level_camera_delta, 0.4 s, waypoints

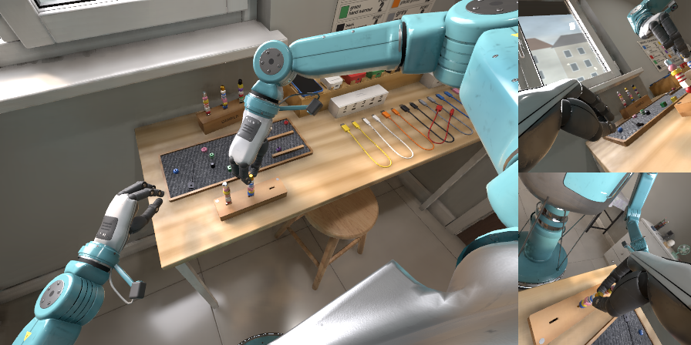R -19 425 308, 0 100 -2, -59 -2 -81, 0, tips 15 35 124, 17 56 125, 6 44 64. L -223 469 281, 32 59 74, 0 79 -62, 2, tips 15 -38 124, 21 -55 125, 4 -56 125. Base. Camera 524, 0 80 60, 100 0 0

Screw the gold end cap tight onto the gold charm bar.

R500500500500530500499t502510497i501491497m500501499 L500500500500500500499t500500500i500500500m500500500 B500500500
